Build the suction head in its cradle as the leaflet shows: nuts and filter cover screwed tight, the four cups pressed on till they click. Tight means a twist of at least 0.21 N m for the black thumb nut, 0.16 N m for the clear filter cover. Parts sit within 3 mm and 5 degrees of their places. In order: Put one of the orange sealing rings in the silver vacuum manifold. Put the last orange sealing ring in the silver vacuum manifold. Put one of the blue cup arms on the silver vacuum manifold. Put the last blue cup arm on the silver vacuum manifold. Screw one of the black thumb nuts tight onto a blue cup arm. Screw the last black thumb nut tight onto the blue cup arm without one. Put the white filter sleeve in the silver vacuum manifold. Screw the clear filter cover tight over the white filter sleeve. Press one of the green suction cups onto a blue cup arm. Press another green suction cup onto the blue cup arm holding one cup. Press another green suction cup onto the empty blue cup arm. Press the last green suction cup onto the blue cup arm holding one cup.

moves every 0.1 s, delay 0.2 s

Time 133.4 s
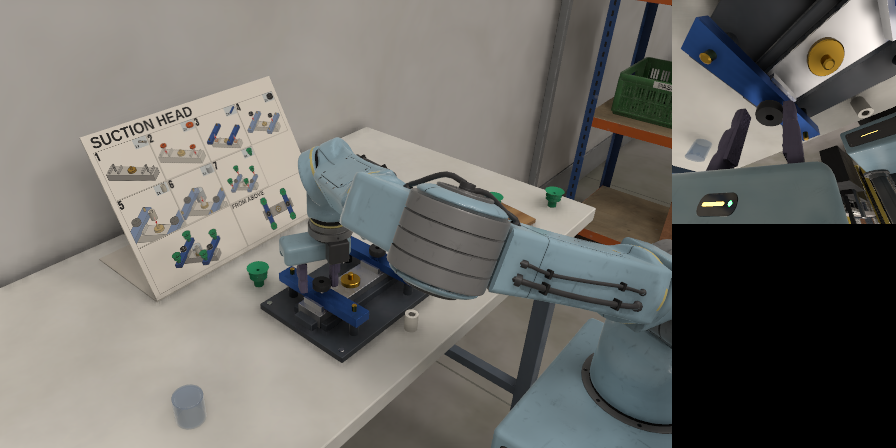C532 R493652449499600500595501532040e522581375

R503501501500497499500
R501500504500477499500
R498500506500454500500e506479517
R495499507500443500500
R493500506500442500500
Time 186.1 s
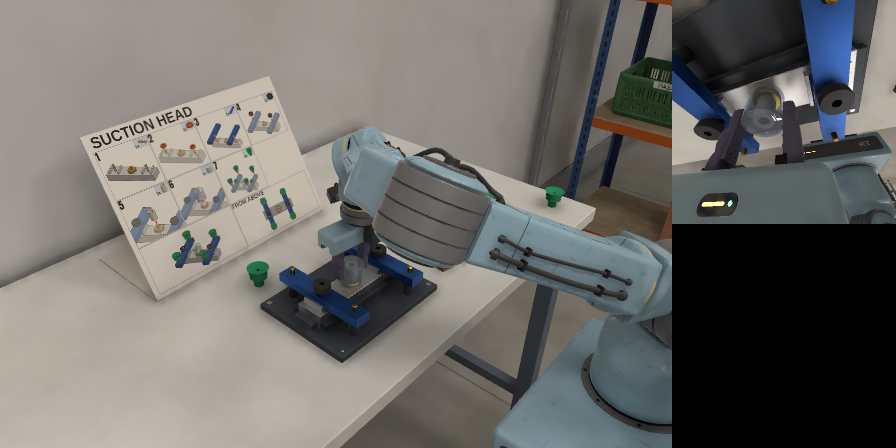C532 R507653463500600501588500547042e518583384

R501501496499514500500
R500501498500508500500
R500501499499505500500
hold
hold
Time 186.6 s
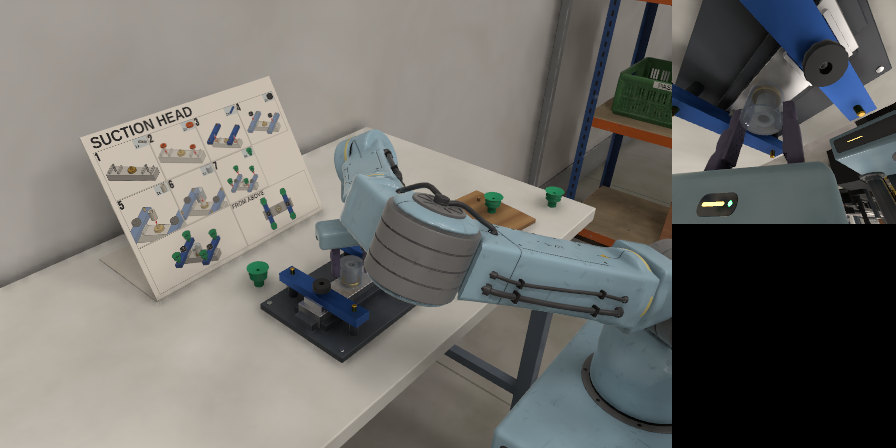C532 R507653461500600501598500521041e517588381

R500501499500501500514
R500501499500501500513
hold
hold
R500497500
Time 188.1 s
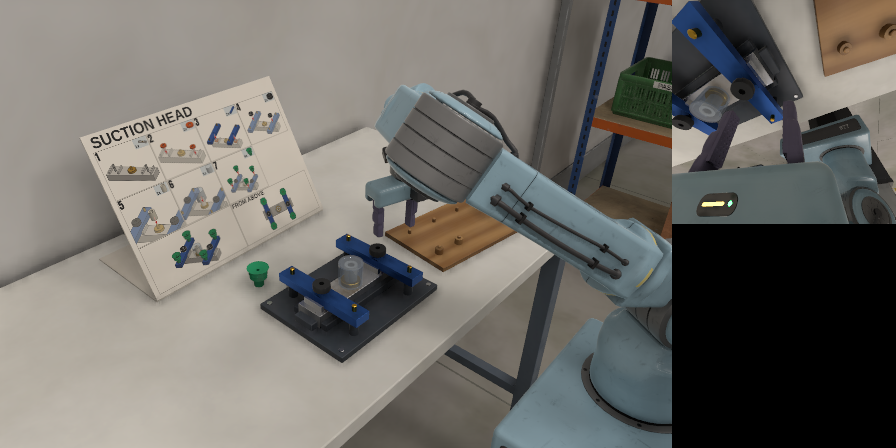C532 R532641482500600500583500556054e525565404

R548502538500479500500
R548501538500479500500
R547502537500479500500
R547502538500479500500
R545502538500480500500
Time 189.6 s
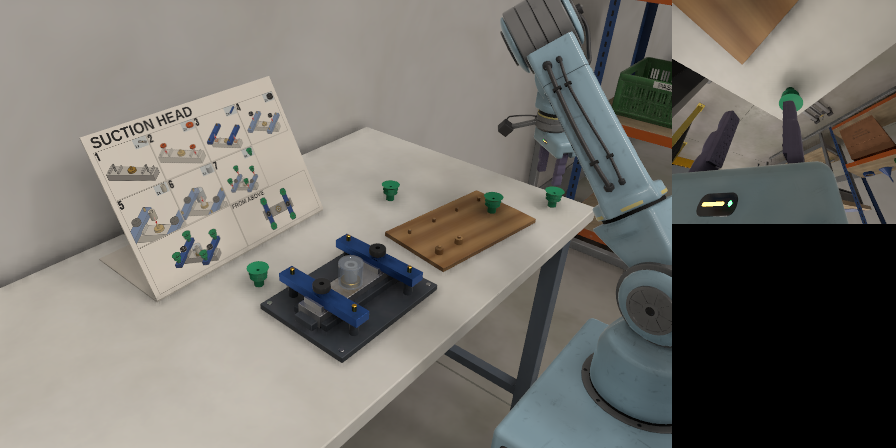C532 R609648542500600499477501597054e574559479

R504517505
R499509501
hold
hold
hold
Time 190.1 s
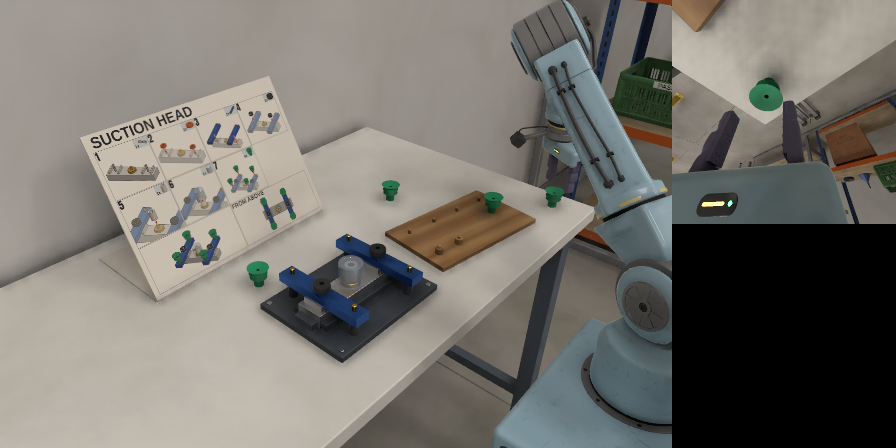C532 R613655545500600500471500596054e577563484

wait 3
R499506500
R499512499
R500513499
R501511499
R499509499
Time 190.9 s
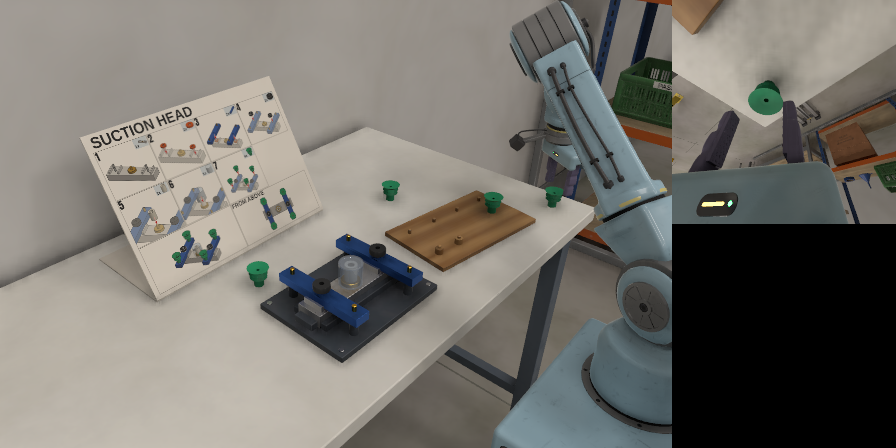C532 R613658545500600500472500596054e577565486

R498508499
R499506498
R501504498
hold
hold
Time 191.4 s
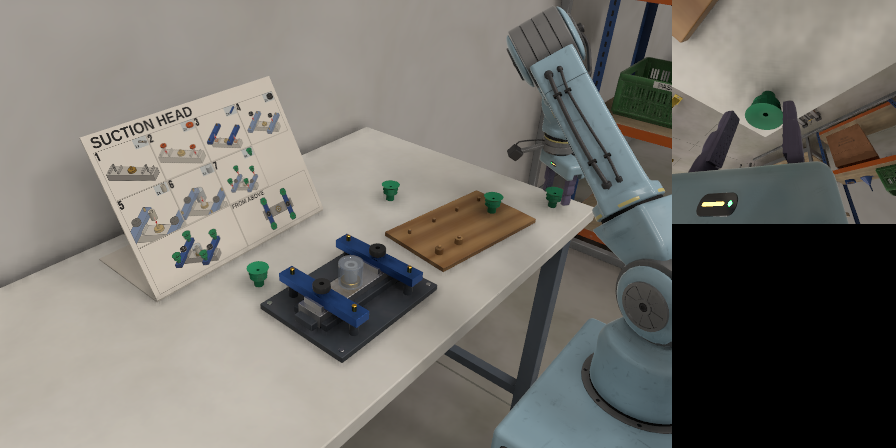C532 R613662544500600500471500596054e576566487

R500500499
hold
R500500500500500500480
hold
hold
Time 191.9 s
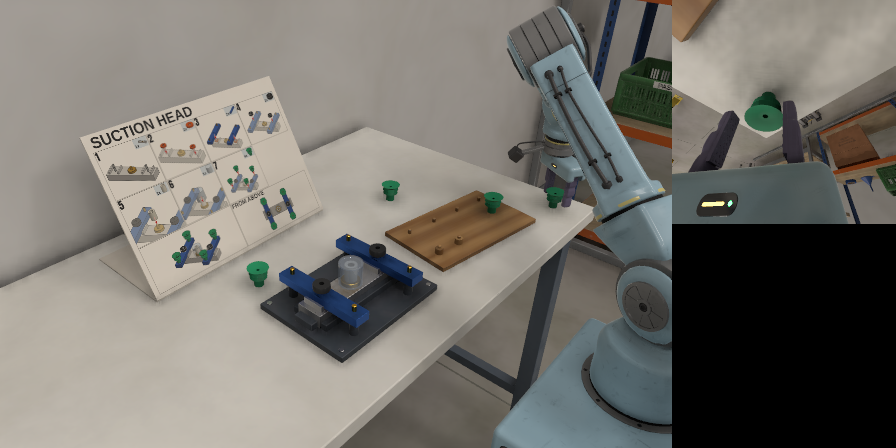C532 R613662544500600500472500596054e576566486

hold
hold
hold
R500500500500500500495
hold
hold
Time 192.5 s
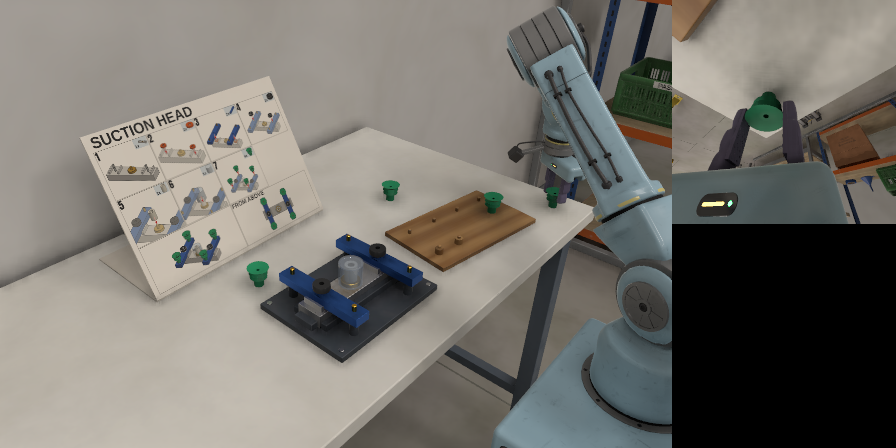C532 R613662544500600500472500596038e576566487

hold
hold
R498492499
R494483496
R484478485500499500500
R473480475500497500500
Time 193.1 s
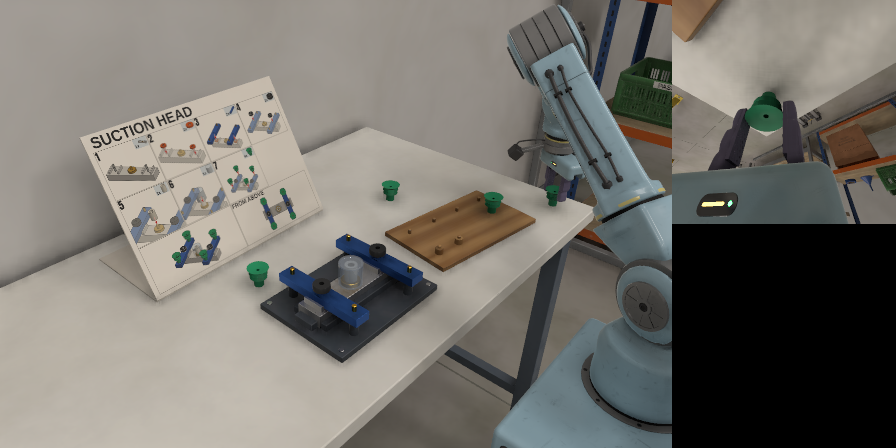C532 R612659543500600500472500596038e576564484

R465484468500495499500
R459489464499495499500
R457491463499495500500e477482462
R458490463500495500500
R459490463500495500500
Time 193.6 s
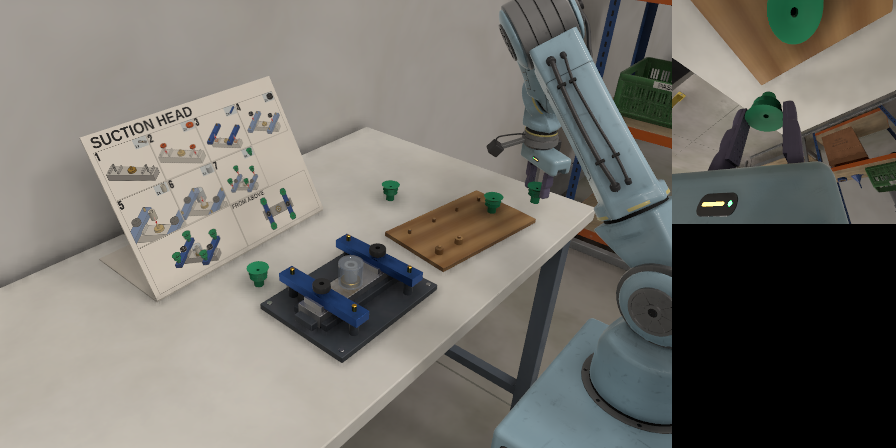C532 R592651526500600500464500593038e565552466

R458490462499495500500
R458491461499495500500
R460491461500495500500
R461491463500496500500
R460490463500496500500
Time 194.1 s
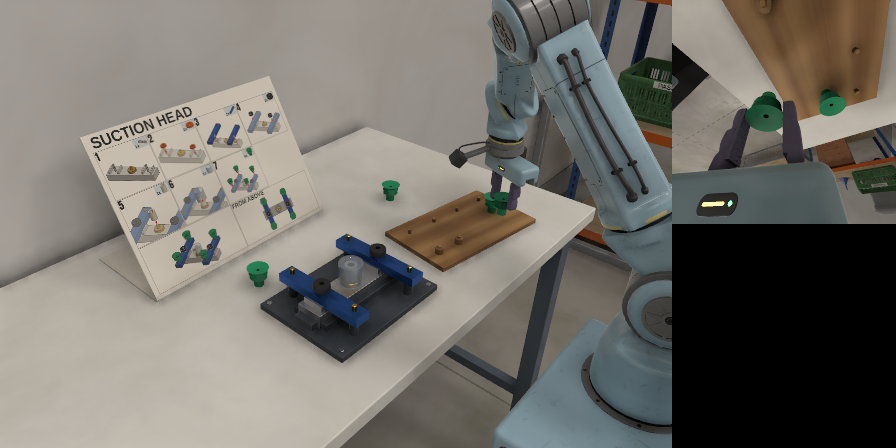C532 R570645506500600500455500589038e558543443

R461489464499495500500
R461488463499495500500e498492462
R459489463500495500500e498494463
R458490463500495500500e499496466
R459490462500495500500e501496467
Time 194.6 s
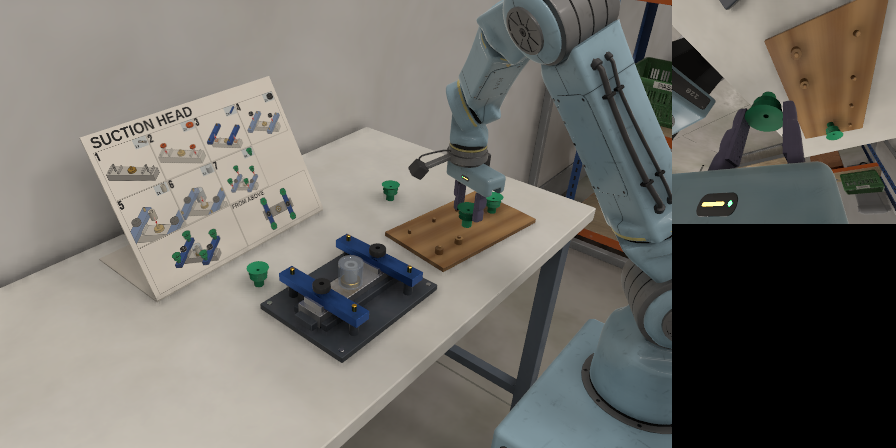C532 R547639485500600500448500585038e557538422

R460490463500495501500e502498470
R461497465500495501500
R465506469500496500500
R477514480
R490516491
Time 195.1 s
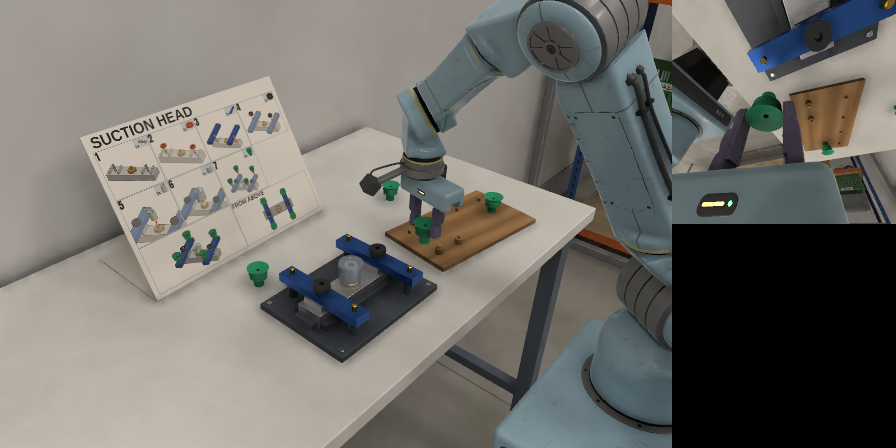C532 R526637466500600500441500580038e555538406

R498511498
hold
hold
hold
hold
hold
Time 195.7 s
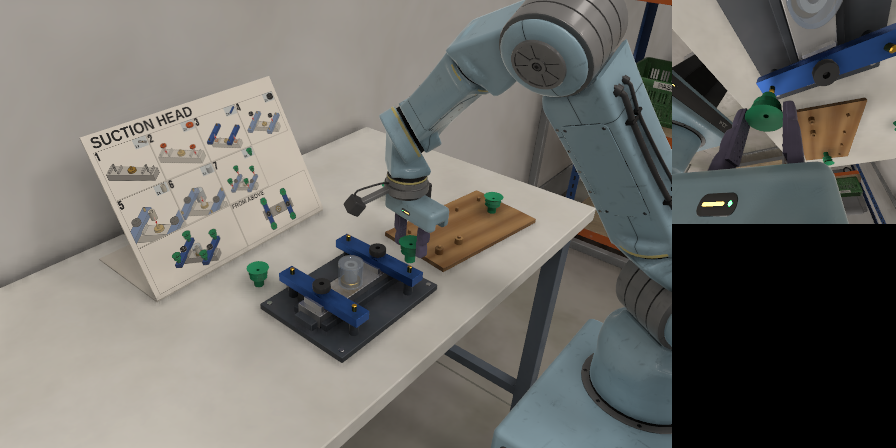C532 R523641464500600500440500580038e552540406

hold
R500505502
R499509503499500501500
R499508502
R500505501500501500500
R502504501500508500500
R502504501500515500500
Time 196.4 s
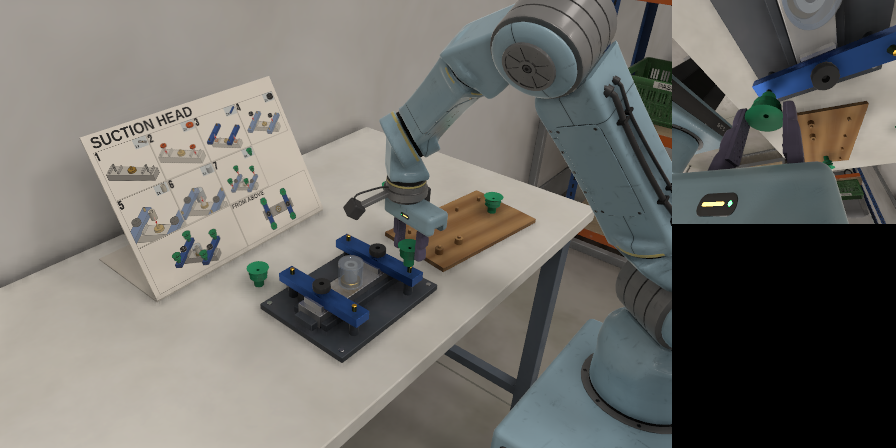C532 R523644465499600499440500580038e549542408

R503503501500518500500
R502503501500518500500
R501503501500511500500
hold
hold
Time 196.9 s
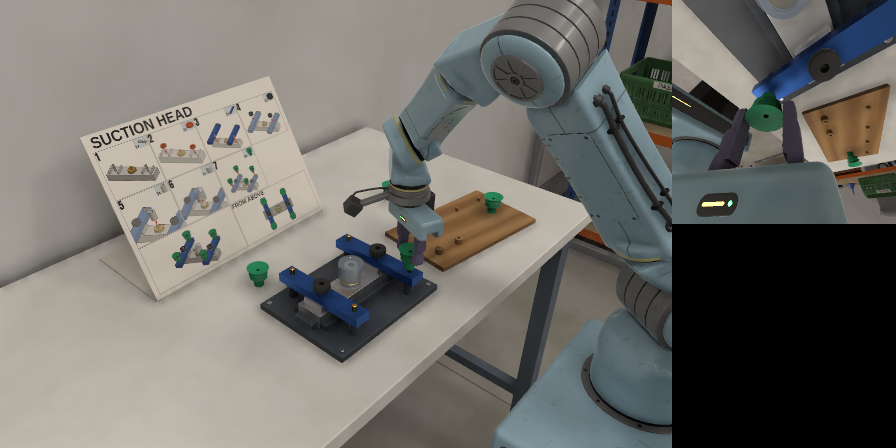C532 R525646465500600499464501593038e546544406

hold
R500503500500505500500
R501505501500508500500
R501506501
R500505501501502501500
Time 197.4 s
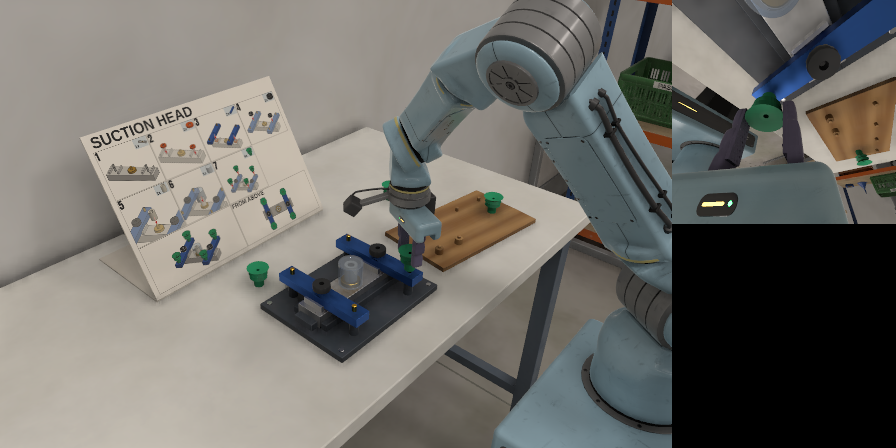C532 R525647465500600499470501595038e545545405

R500505501
hold
R500503500
R500501500
R499500500
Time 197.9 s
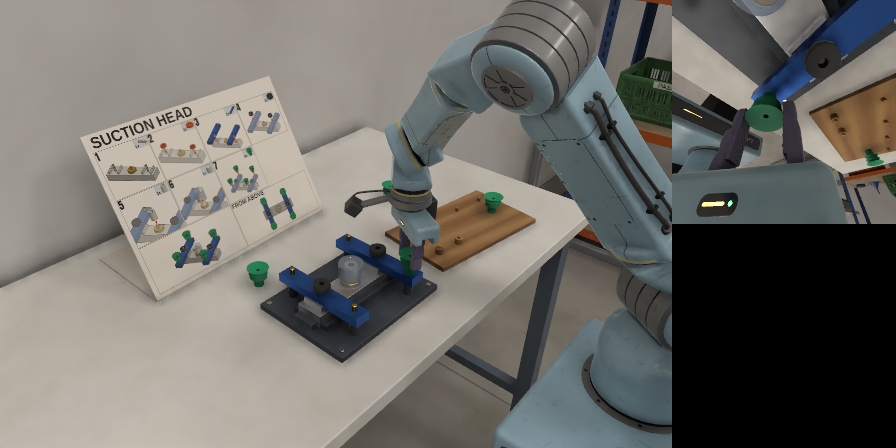C532 R525648465499600500472500596038e545545406

R499499500
R499498500500500500500
hold
hold
hold
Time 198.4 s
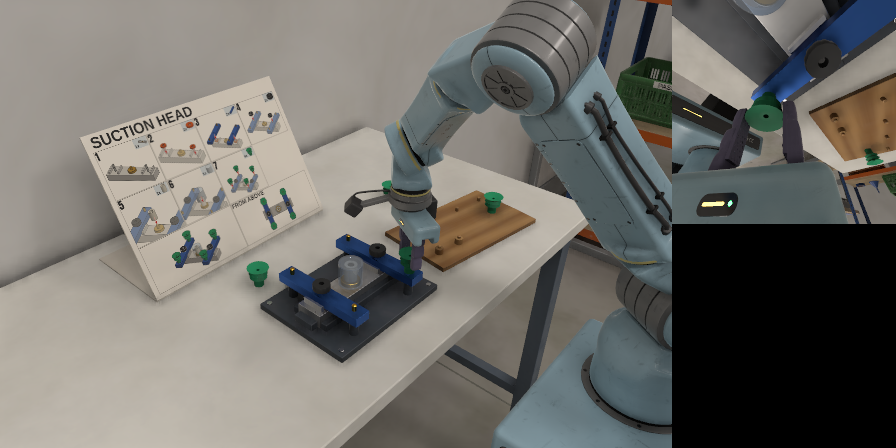C532 R525648465500600499472500596038e545545405

R500499500500500500516
hold
hold
hold
hold
hold
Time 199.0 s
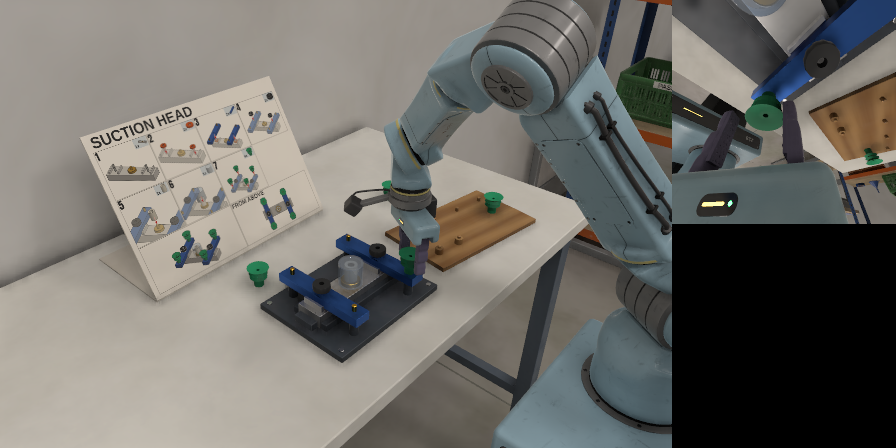C532 R525647465500600499472500596054e545545405

R500495500
R499486501
R505478509
R515474522
R524481535
R530493544
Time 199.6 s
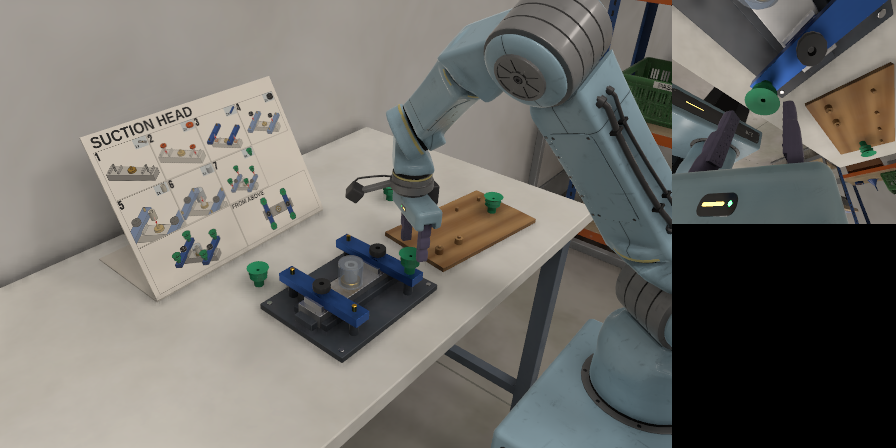C532 R528639470500600499472500596054e550541407

R532503547
R535506548
R535505549
R535504551501500500500
R533504549
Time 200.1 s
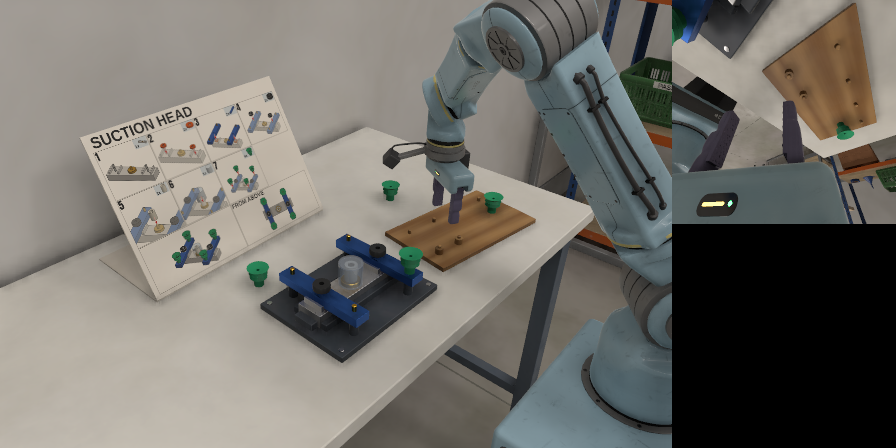C532 R546639495500600499472501596054e551543428

R534505547e501513542
R534506547
R533506549
R534509549
R533515545500499500500
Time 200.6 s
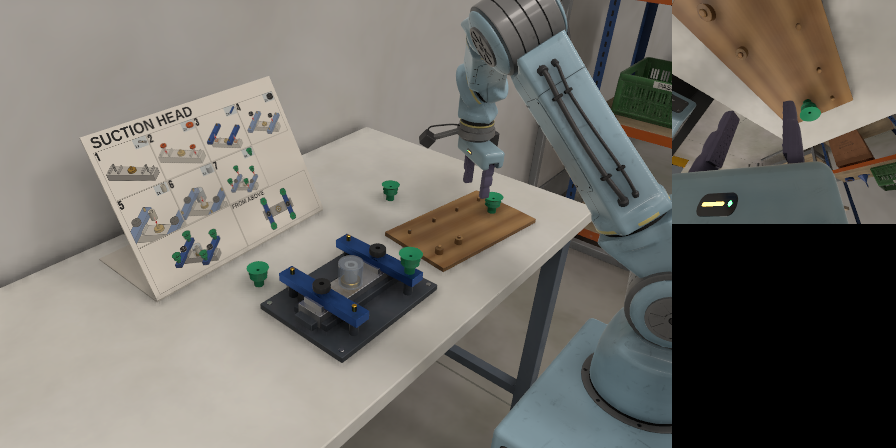C532 R565642522500600500472500596054e553550452

R526519532
R514522516
R503517503
R500508499
hold
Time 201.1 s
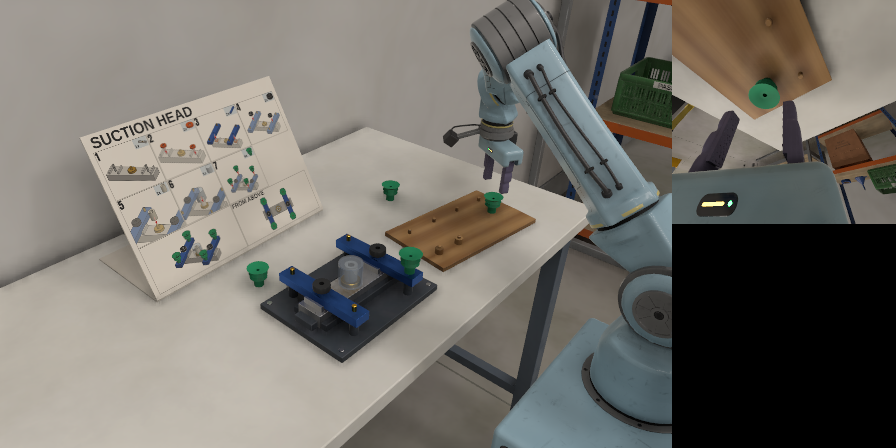C532 R576651536499600499471500596054e557559469

hold
R499500500
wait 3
R501507499
R502513498
R503514498
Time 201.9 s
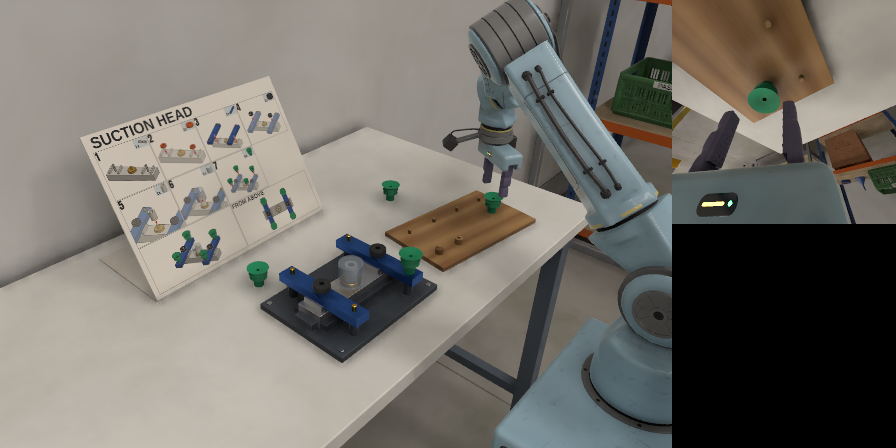C532 R576652536500600500471500596054e557559469

R502511499
R501510500
R500508499
R501505498
R501503498
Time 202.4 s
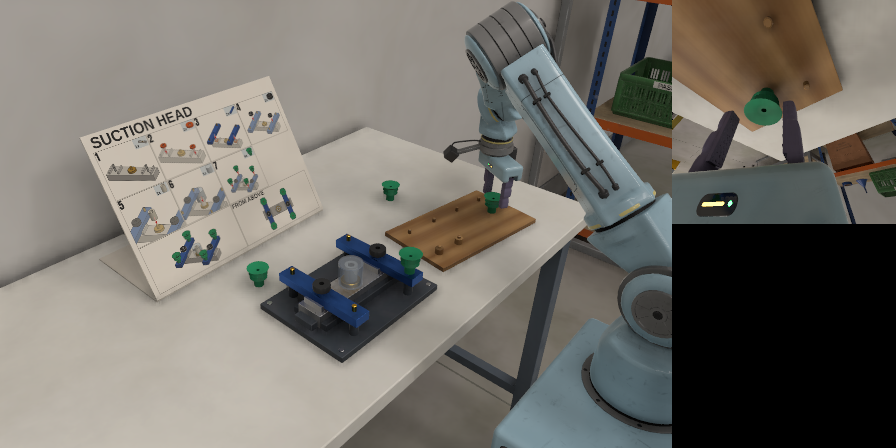C532 R577659535500600500471500596054e557562471

R501502499
R501501499
hold
hold
R500500500500500499480
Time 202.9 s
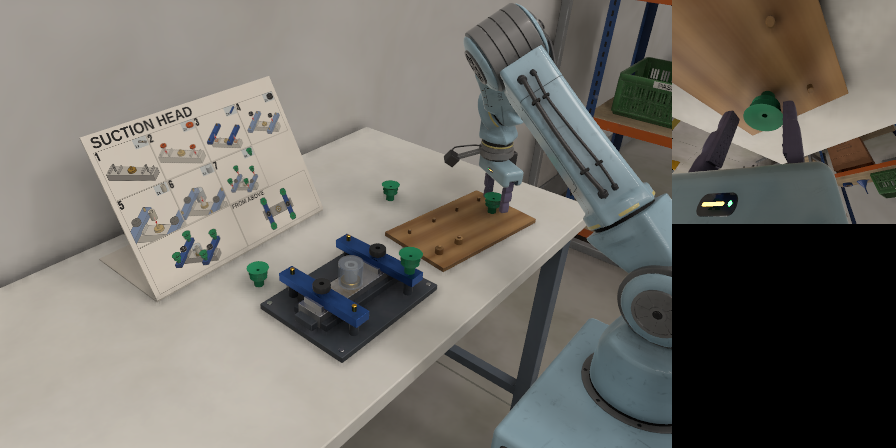C532 R578660535500600500471500596054e557562471

hold
hold
hold
hold
hold
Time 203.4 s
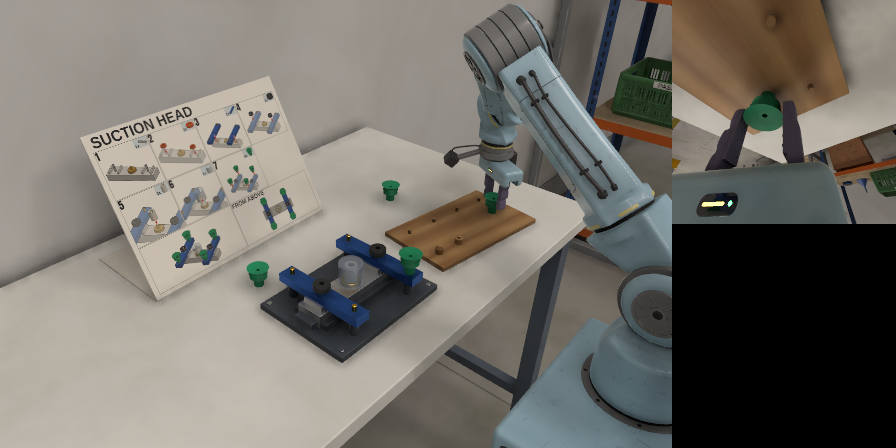C532 R578660535500600500471500596038e556562471

R500500500500500500494
hold
hold
hold
hold
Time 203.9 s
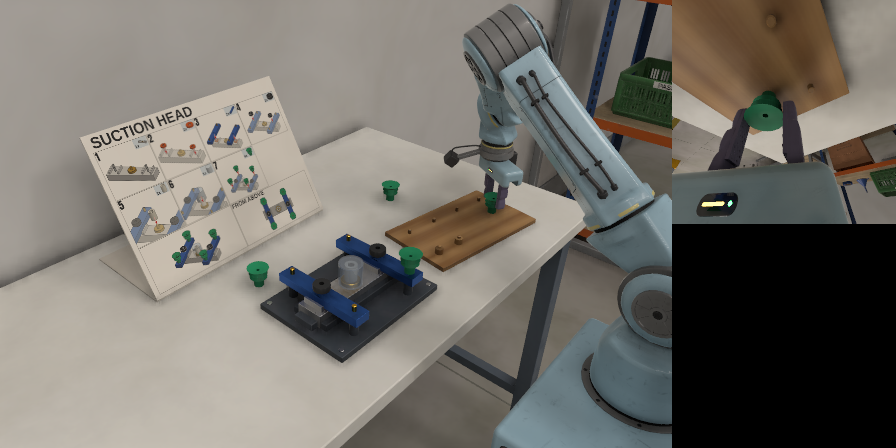C532 R578660535500600500471500596038e556562471

R499489499
R495478497
R480473489500498500500
R463476481500495500500
R452482473500494500500
R449488469500494500500e481491463
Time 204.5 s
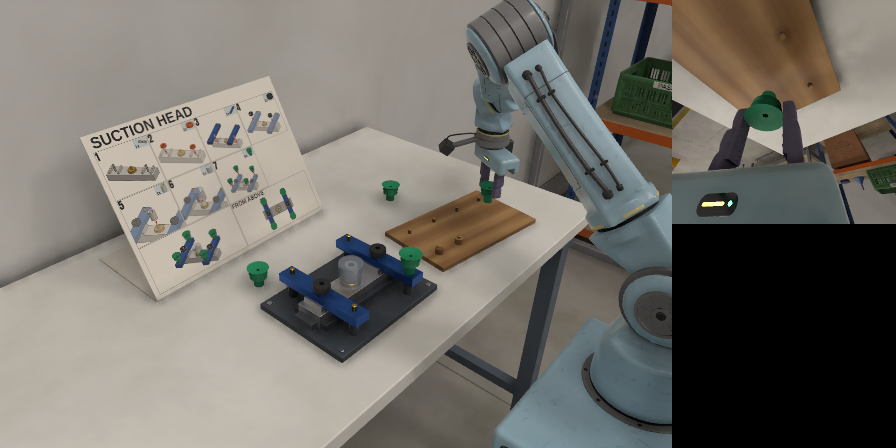C532 R569650530500600500468500595038e554556462

R447489468500493500500e481493463
R448489468500493500500e484494465
R448488469500493500500
R446488469500493500500
R448489470499493500500
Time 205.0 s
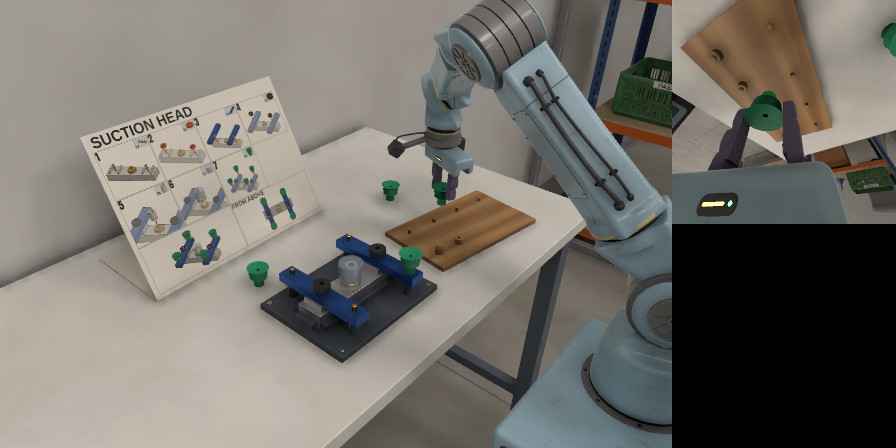C532 R540643513500600500456500590038e545552442

R449489471499493500500
R450489471500493500500
R450490470500493501500
R452495471500493501500
R456502474500494500500
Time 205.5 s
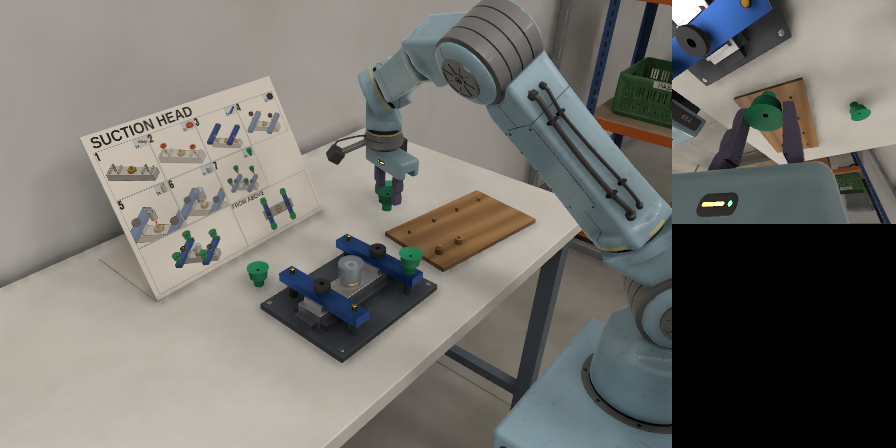C532 R512637497500600500445500583038e539552428

R471512484500496500500
R487517494
R497512500
R500504500
hold
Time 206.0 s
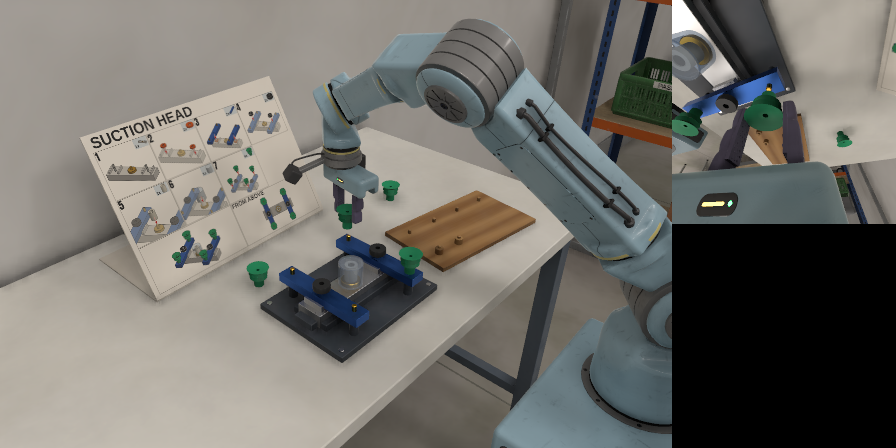C532 R498642489500600500440500580038e533557424

hold
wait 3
R501504500499500499500
R502508499
R502509499
R502506499500501500500
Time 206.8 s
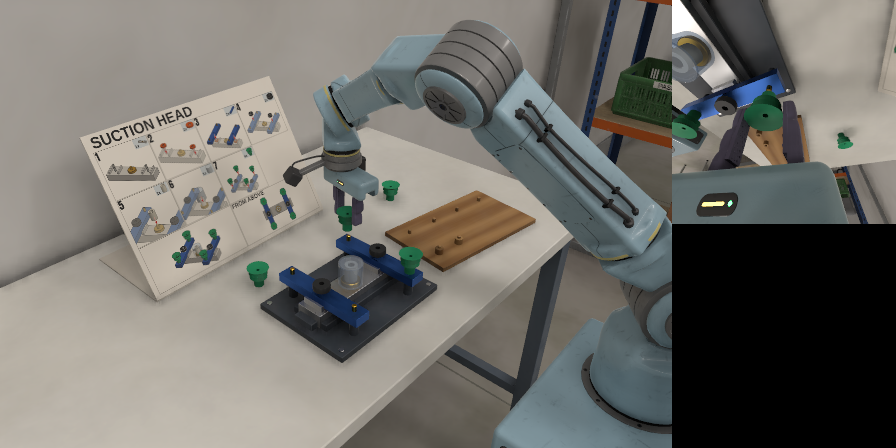C532 R499643489501600499440501580038e533557425

R501504500500508500500
R502504501500516500500e493507495
R503503501500519500500e493507494
R503504500500518500500
R502504499500511500500
